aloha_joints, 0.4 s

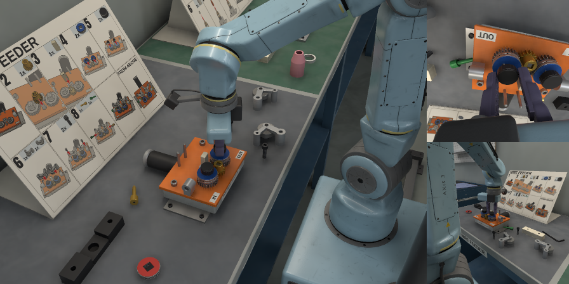R joints 19 -2 42 123 -17 69 160, 355 136 88, 0 0 -100, -40 91 0, 25. Torso joints 356. Camera 63 773 698, 33 -68 -66, -91 -41 -3
[0.327, -0.036, 0.737, 2.139, -0.300, 1.208, 2.785, 0.35, 0.356]

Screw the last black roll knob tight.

[0.329, -0.039, 0.735, 2.141, -0.293, 1.203, 2.789, 0.22, 0.356]
